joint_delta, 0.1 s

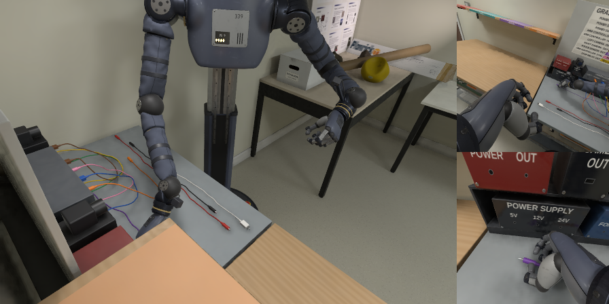R joints 20 11 -34 50 -31 -40 127, 608 -233 11, 46 26 -85, 49 -87 0, 10, tips 18 29 106, 17 65 107, 7 43 74, -10 40 66, -21 39 60. L joints -29 43 17 119 94 -56 2, 359 253 294, -12 -75 -65, -99 16 -1, 13, tips 17 -27 107, 17 -67 108, 6 -44 74, -10 -40 66, -21 -39 60. Torso joints 882. Base. Camera 1105 -101 786, -80 10 -59, 8 99 6

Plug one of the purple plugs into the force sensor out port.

R504495500484490509509501t500499500i500500500m500500500r500500500l501501499 L500500500500500500500501t500500500i500500500m500500500r500500500l500500500 B500500500
